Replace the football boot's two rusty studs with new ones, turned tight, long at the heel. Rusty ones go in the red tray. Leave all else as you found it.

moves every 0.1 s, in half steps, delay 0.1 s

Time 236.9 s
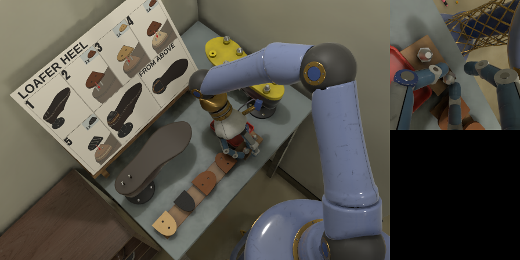C567 R523740339546579460473469409026t500481647i520511647m482510647e551637338

Rt500500498m502499500
R500498500
Rt500498500m502499500
hold
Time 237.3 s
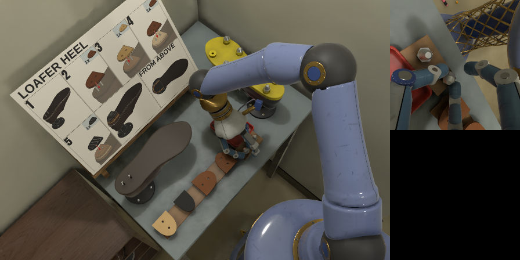C567 R523739339546579460473469409025t500481646i520511647m483510647e551637338

Rt500500501
Rt500503501
Rt500502501
Rt500503500m502499500
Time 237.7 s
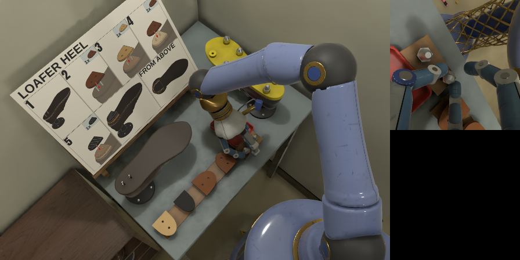C567 R523739339546579460473469409025t500481647i520511647m483510648e551637338

Rt500503500m502498500
hold
Rt500504500
Rt500505499
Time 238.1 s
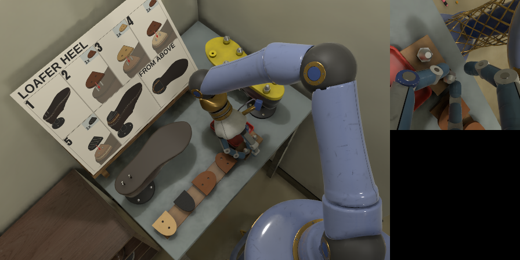C567 R523739339546579460473469409024t500482648i520511647m483510648e551637338

Rt500506498
hold
hold
hold
